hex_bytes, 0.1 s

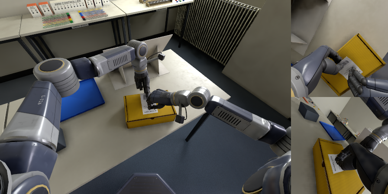R 28 509 336, -31 94 14, -85 -34 39, 0, tips 15 46 122, 22 51 126, 6 49 125, -12 51 121, -27 53 109. L 9 503 411, 13 71 -69, -2 -70 -72, 0, tips 15 -40 123, 23 -50 125, 6 -49 124, -10 -43 56, -22 -42 51. Base. Head 0 52. Camera 1461, 0 79 62, 100 0 0

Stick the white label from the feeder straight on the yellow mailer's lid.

8007F183A800800800FFB800800800800800800800800800800800800800800800800800800800800800FFF800800800800800800800800800800800800800800800800800800800800
